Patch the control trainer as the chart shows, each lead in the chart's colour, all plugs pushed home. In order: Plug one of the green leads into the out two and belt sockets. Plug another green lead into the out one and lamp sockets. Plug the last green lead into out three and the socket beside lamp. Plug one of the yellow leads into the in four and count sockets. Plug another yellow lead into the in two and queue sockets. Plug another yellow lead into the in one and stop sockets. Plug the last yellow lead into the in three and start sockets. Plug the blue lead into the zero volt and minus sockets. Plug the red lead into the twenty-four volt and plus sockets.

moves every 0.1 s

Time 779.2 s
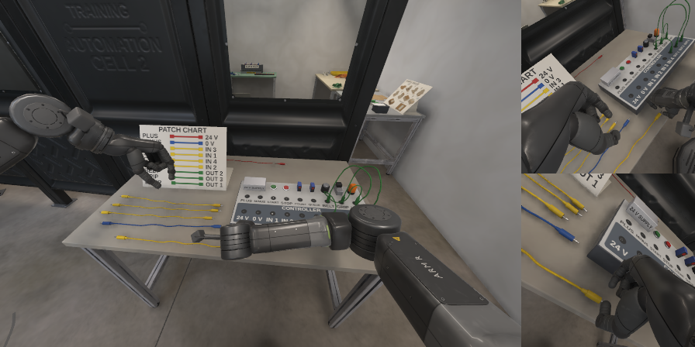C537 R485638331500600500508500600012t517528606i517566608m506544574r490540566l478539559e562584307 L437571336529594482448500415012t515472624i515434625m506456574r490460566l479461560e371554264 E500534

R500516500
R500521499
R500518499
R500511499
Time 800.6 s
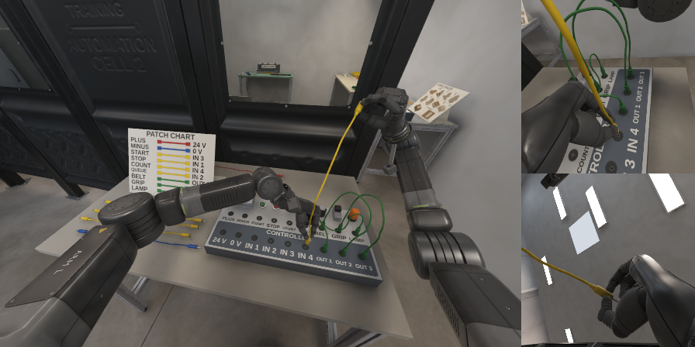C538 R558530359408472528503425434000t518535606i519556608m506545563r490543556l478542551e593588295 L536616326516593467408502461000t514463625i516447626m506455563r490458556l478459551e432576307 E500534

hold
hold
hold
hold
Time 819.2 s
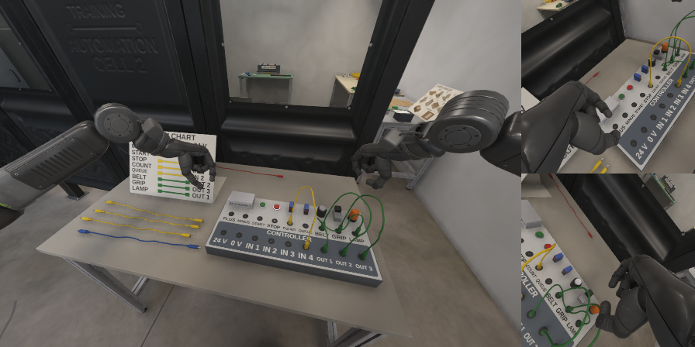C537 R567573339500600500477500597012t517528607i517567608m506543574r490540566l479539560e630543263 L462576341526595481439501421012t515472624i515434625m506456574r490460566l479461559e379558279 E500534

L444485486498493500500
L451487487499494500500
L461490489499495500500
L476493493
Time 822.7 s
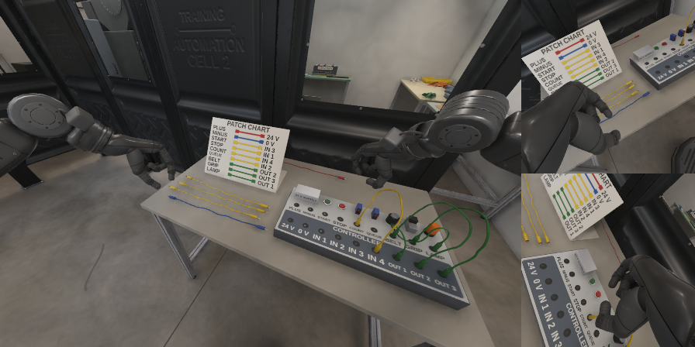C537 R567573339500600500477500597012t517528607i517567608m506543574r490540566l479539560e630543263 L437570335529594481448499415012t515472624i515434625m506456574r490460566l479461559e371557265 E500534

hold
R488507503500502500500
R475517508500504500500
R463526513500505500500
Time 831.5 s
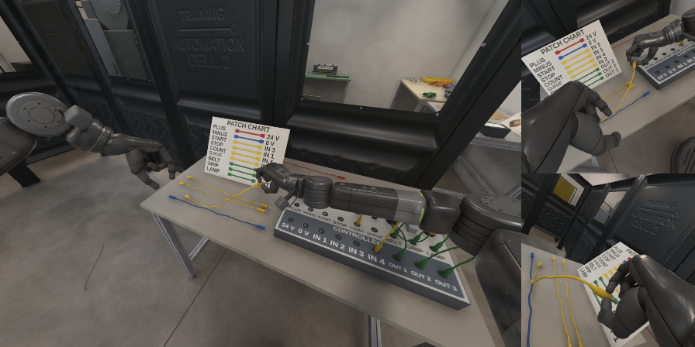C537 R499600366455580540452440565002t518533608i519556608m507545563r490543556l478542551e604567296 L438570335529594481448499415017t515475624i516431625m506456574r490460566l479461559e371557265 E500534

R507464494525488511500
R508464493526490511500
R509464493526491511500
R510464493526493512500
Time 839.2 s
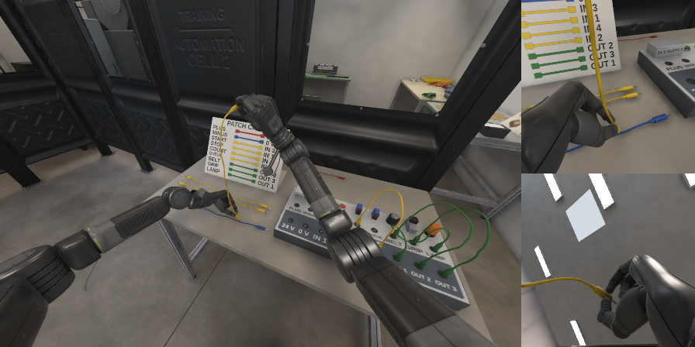C537 R483535375421470553494417444002t518533607i519556609m507545563r490543556l478542551e554597301 L473633362556581485464508407000t515462625i516446626m506456566r490460559l479461553e392589283 E500534

hold
hold
Lm500499498r499499499l500499499
hold
hold
Lr500499499l500499499
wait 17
R515492505501498499500 L506488494500502501500
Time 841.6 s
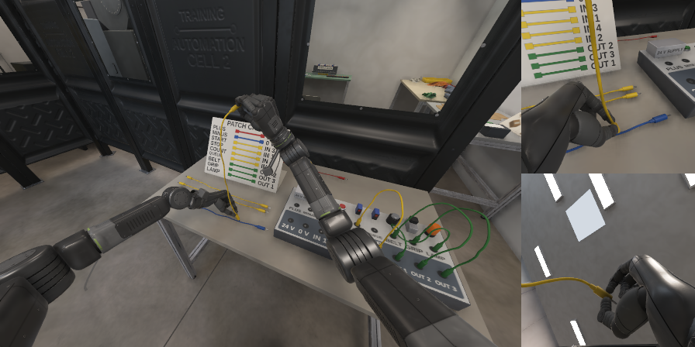C537 R483535375421470553494417444002t518533607i519556609m507545563r490543556l478542551e554597301 L473633362556581485464508407000t515462625i516446626m506455563r490458556l478459551e392589283 E500534

R530486508502495499500 L511476488501503502500
R544481501502493498500 L522468479502506505500
R547482487502492498500 L530471470502509508500e499481509
R548483477503492498500 L536474462502511510500
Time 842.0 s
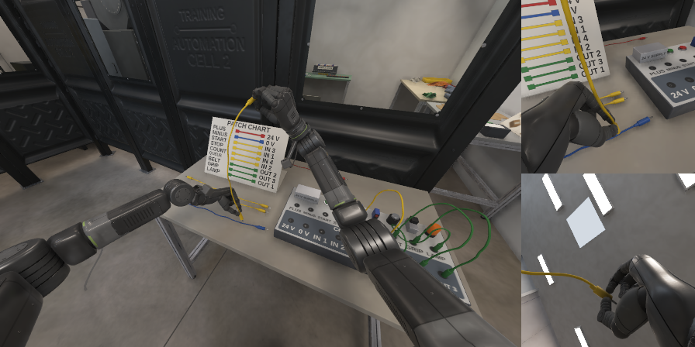C537 R494530376417470547496419442002t518533607i519556609m507545563r490543556l478542551e563592303 L479625356552584484459508409000t515462625i516446626m506455563r490458556l478459551e391584284 E500534

R546484473503491498500 L537477460502512510500
R544484472503491498500 L537479460502512510500
R543484472503492498500 L537480461501512510500
R541485475502494498500 L534481465501510509500
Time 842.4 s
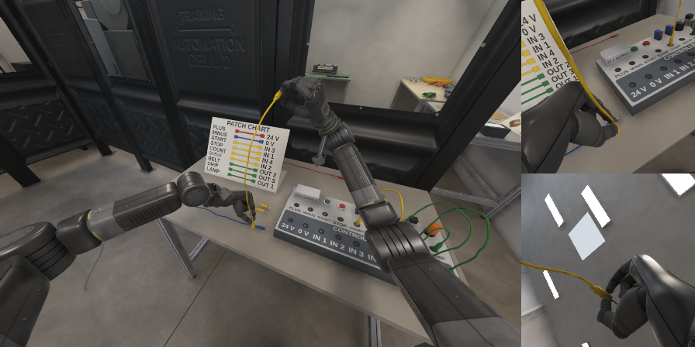C537 R513523365411471535501421438002t518533607i519556609m507545563r490543556l478542551e576591302 L493616340535591479443503418000t515462625i516446626m506455563r490458556l478459551e395578290 E500534

R536488478502495499500 L529484469501509508500
R522492486 L518490480501506505500
R508496493
hold
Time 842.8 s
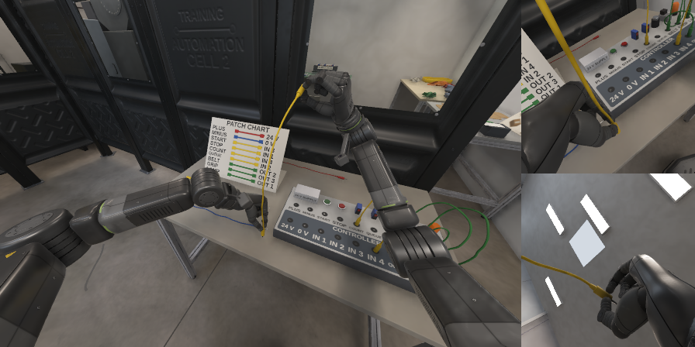C537 R523520359409472531503422437002t518533607i519555609m507545563r490543556l478542551e583591299 L501612331526594477436499423000t515462625i516446626m506455563r490458556l478459551e399576295 E500534

hold
R499499499t501517489
hold
hold
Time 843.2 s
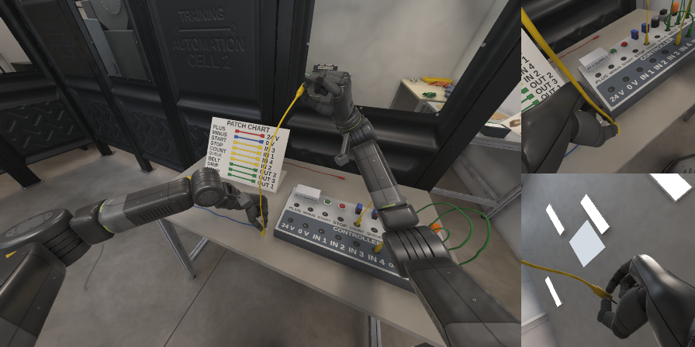C537 R523520359409472531503422437002t518533607i519556609m507545563r490543556l478542551e583591299 L501612331526594477436499423000t515462625i516446626m506455563r490458556l478459551e400576295 E500534

R500499498
hold
hold
hold
B498497496
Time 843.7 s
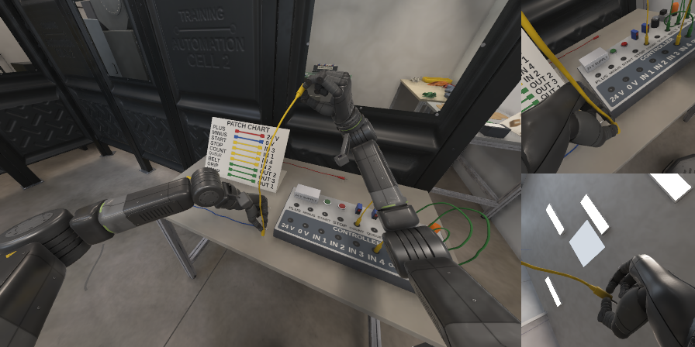C537 R523520359409472531503422437002t518533607i519556609m507545563r490543556l478542551e583591299 L501612332526594477436499423000t515462625i516446626m506455563r490458556l478459551e399576295 E500534

B492487482
B484474464
R507498495500500500500 L505497496501500501500 B476463448
B471457440
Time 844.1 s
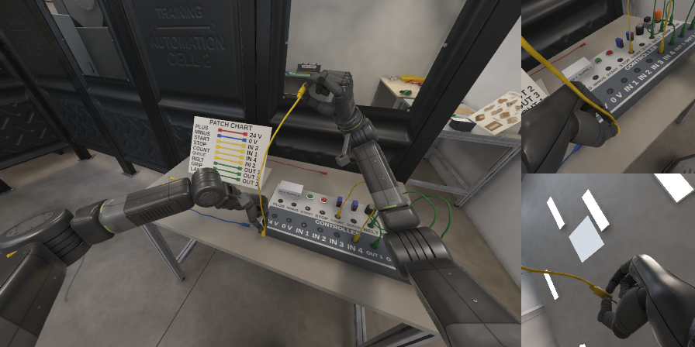C538 R524520358409472531503422437002t518533607i519556609m507545563r490543556l478542551e586591298 L502612331527593477436499423000t515462625i516446626m506455563r490458556l478459551e402575294 E500534

L503498497 B470455437
B474459443
B479467453
B486480470
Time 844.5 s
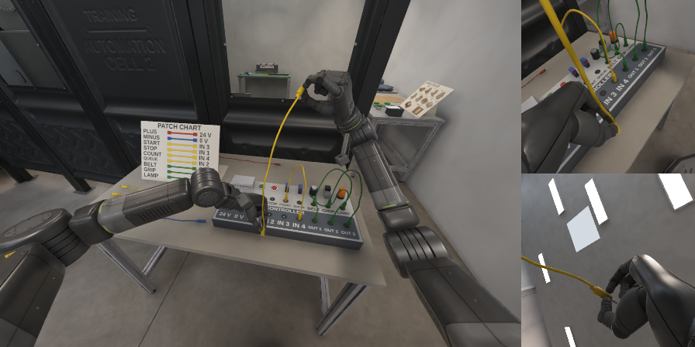C537 R522520359409472531503422437002t518533607i519556609m507545563r490543556l478542551e581591300 L500612332526594477436499423000t515462625i516446626m506455563r490458556l478459551e397576295 E500534

B496492488
L495500501 B510499499
B525502502
B537501501
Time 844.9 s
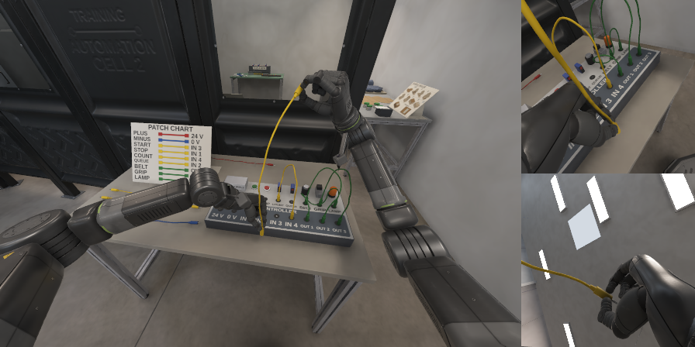C537 R521519359409472530502422437002t517533607i519556609m507545563r490543556l478542551e582591304 L500611333526594478437500423000t515462625i516446626m506455563r490458556l478459551e399576298 E500534

B545500500
B548499500
R502499499 B544499500
B535500500
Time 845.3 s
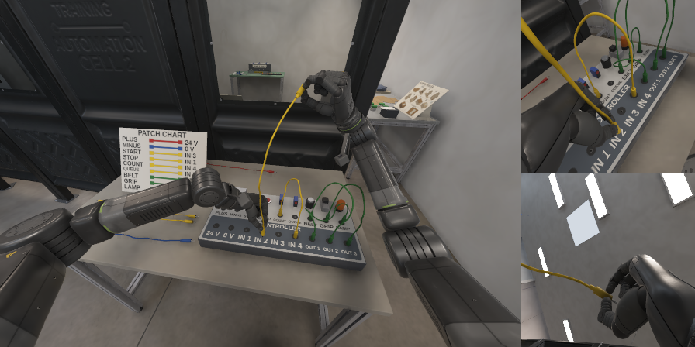C538 R523521359409472531503422438002t517533607i519556609m507545563r490543556l478542551e583591301 L501612331526594477436499423000t515462625i516446626m506455563r490458556l478459551e399576296 E500534

B522500500
hold
hold
hold
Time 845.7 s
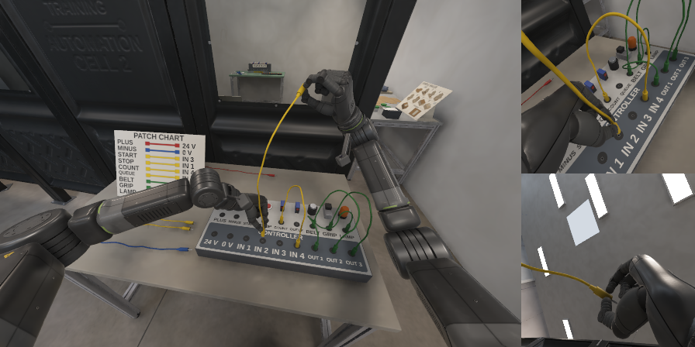C538 R523520358409472531503422437002t517533607i519556609m507545563r490543556l478542551e584591298 L501612330526594477436499423000t515462625i516446626m506455563r490458556l478459551e399575294 E500534

hold
hold
hold
hold
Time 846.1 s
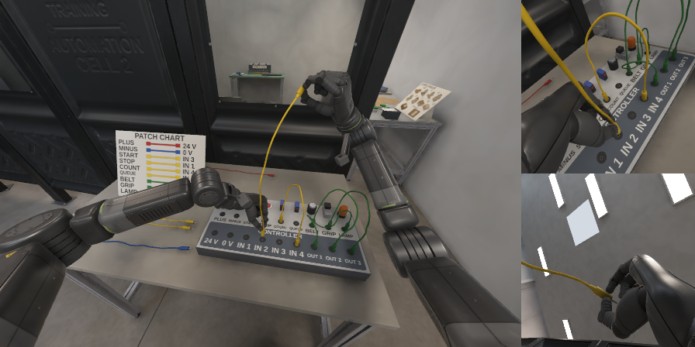C537 R523520359409472531503422437002t517533607i519556609m507545563r490543556l478542551e583591299 L501612332526594477436499423000t515462625i516446626m506455563r490458556l478459551e399576294 E500534

hold
hold
hold
hold
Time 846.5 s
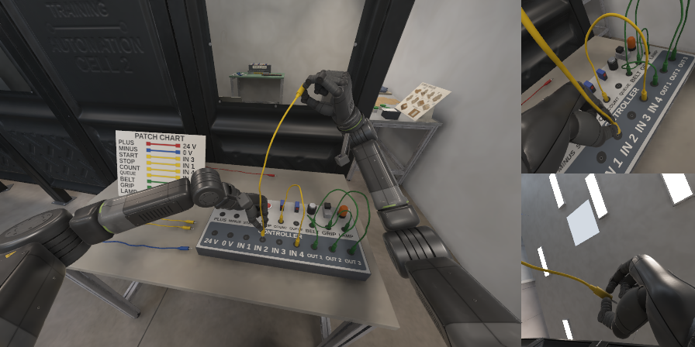C537 R523520359409472531503422437002t517533607i519556609m507545563r490543556l478542551e583591299 L501612331526594477436499423000t515462625i516446626m506455563r490458556l478459551e399576295 E500534

hold
hold
R501504509502498499500 L500502501
R503511519503495499500 L500505504
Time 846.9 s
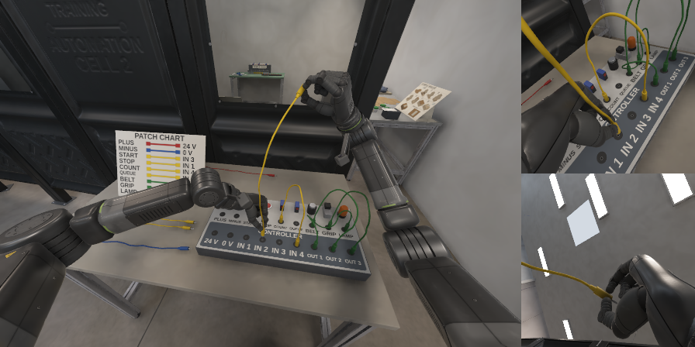C537 R523521360409472530503423437002t517533607i519556609m507545563r490543556l478542551e583590300 L501612332526594477436499423000t515462625i516446626m506455563r490458556l478459551e399576295 E500534

R502522519503494498500 L499510504
R499527512502495498500 L499512502
R499521504502497499500 L500509499
R499508499
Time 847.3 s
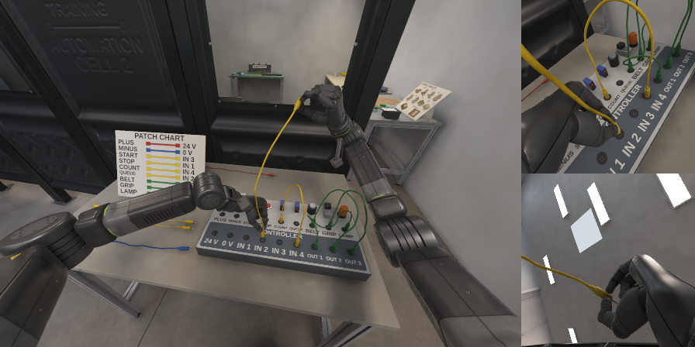C537 R523530365407473523506425435002t517533607i519556609m507545563r490543556l478542551e578586303 L501616333526594477436499423000t515462625i516446626m506455563r490458556l478459551e400578294 E500534

hold
hold
hold
hold
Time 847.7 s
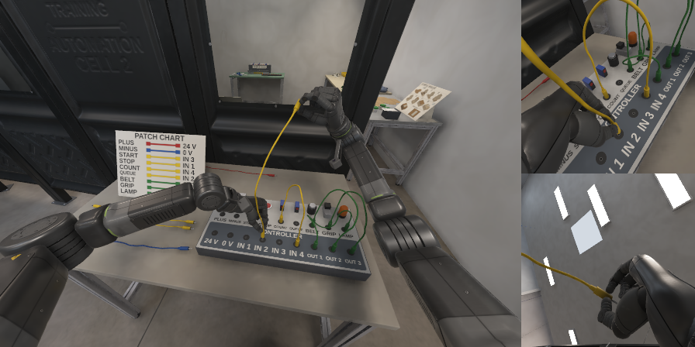C537 R523530365406473522506425434002t517533607i519556609m507545563r490543556l478542551e578586303 L501617333526594477436499423000t515462625i516446626m506455563r490458556l478459551e400578294 E500534

hold
R499499499 L499499499
hold
L499499500
R500498499
hold
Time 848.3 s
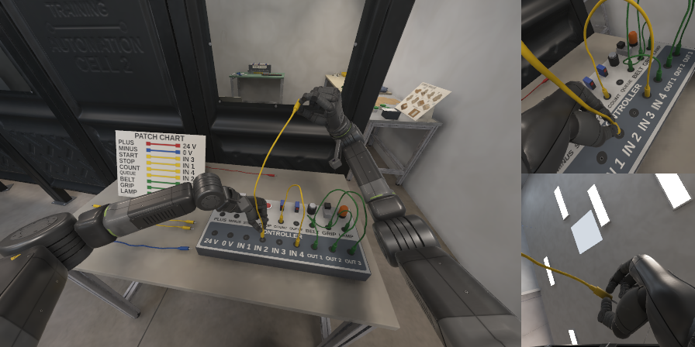C537 R523530365406473522506425434002t517533607i519556609m507545563r490543556l478542551e578586303 L500617333526594477436499423000t515462625i516446626m506455563r490458556l478459551e400578294 E500534

hold
L500500498502499500500
L500502497503499499500
L499504497
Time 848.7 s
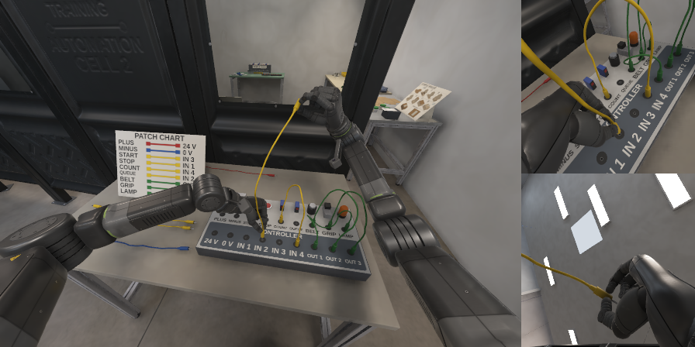C537 R523530365406473522506425434002t517533607i519556609m507545563r490543556l478542551e578586303 L500617333527594479437501422000t515462625i516446626m506455563r490458556l478459551e399578294 E500534

L499505499
L499505500501500500500
L500505499
R500499499 L500505499
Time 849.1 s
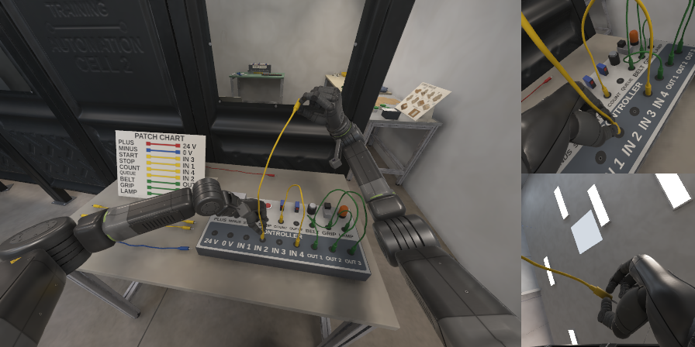C537 R523530365406473522506425434002t517533607i519556609m507545563r490543556l478542551e578586303 L500619333527594480437502422000t515462625i516446626m506455563r490458556l478459551e399580293 E500534

L500505499
hold
L500502499
hold
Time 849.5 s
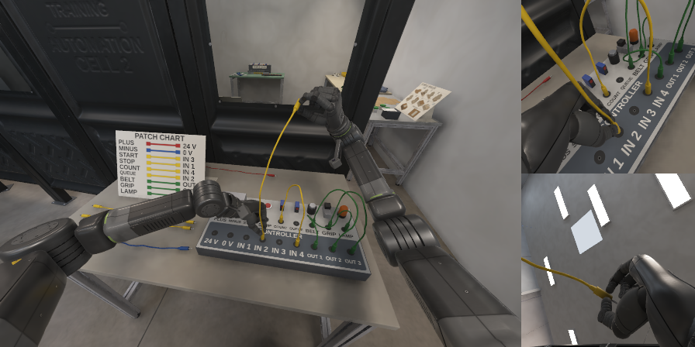C537 R523530366406473522506425434002t517533607i519556609m507545563r490543556l478542551e577586303 L500620333527594481437502422000t515462625i516446626m506455563r490458556l478459551e399580293 E500534

hold
hold
L499504498t502483495i503516494r500499500l500499500
L499507497t502483494
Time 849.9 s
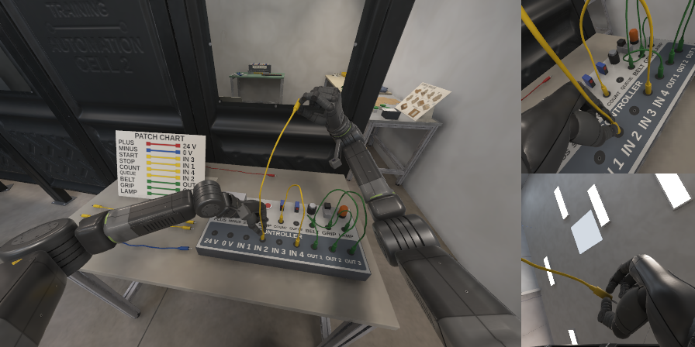C537 R523530366406473522506425434002t517533607i519556609m507545563r490543556l478542551e577586303 L500621333527594481437502422000t515462625i516446626m506455563r490458556l478459551e399581293 E500534

L498510497i503517493
L499510498
L499512498
L499514498
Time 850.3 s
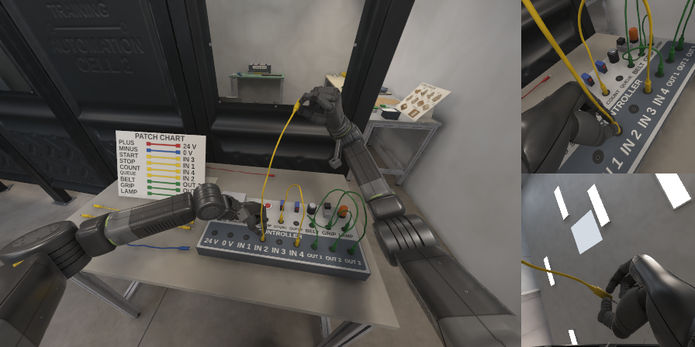C537 R523530366406473522506425434002t517533607i519556609m507545563r490543556l478542551e577586304 L500622333528594481437503422000t515462625i516446626m506455563r490457556l478458551e399582292 E500534

L498514498
L499511498
hold
L499511497
L499511497
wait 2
